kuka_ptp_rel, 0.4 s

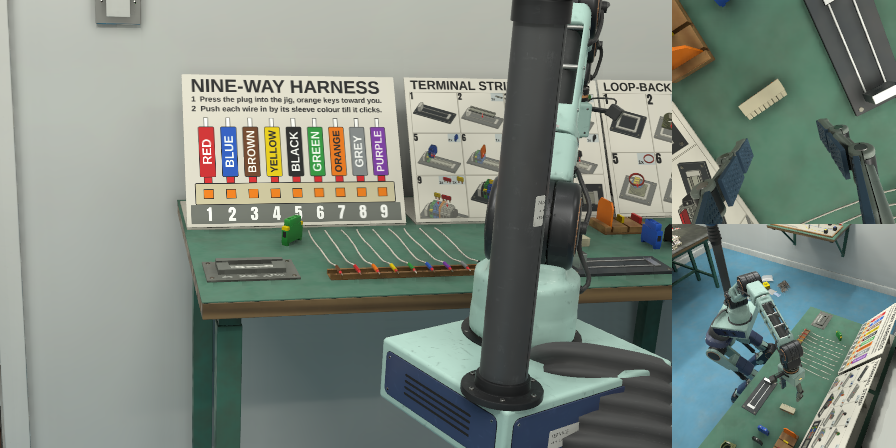R joints 49 42 -2 67 1 71 -107, 419 -466 88, 0 1 -100, -83 56 1, 80. Torso joints 230. Base. Camera -752 818 520, 79 -54 -28, -55 -83 5

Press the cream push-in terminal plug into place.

PTP_REL {A1 4.19, A2 6.61, A3 3.09, A4 -7.65, A5 -2.56, A6 1.05, A7 -17.77}
